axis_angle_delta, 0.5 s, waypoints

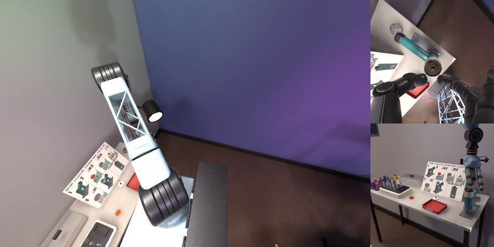R 488 -485 241, 0 0 -100, -87 -50 0, 21, tips 0 -23 158, 30 125 157, 0 21 160, -30 124 157. Camera -43 125 1234, 15 -67 -73, -98 -21 0

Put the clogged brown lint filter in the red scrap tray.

position: -0.3 -0.2 -4.3; rotation: 0.09 0.37 0.92 0.1; gripper: 2.0; thumb: 0.0 0.2 0.0; index: 0.0 0.0 0.0; middle: 0.0 -0.1 0.0; ring: 0.0 0.0 0.0
